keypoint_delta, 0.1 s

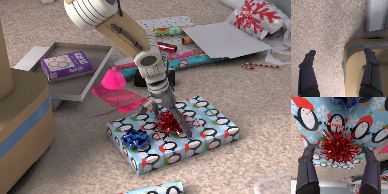R 64 763 1102, 26 95 20, -61 0 79, 126, tips 0 -74 146, 0 74 147. L -746 545 1374, 0 100 0, 94 0 -35, 126, tips 0 75 146, 0 -74 147. Camera 828, -1 52 85, 100 2 0

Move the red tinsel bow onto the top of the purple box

R500500500500500499501501500t500503500i500497500
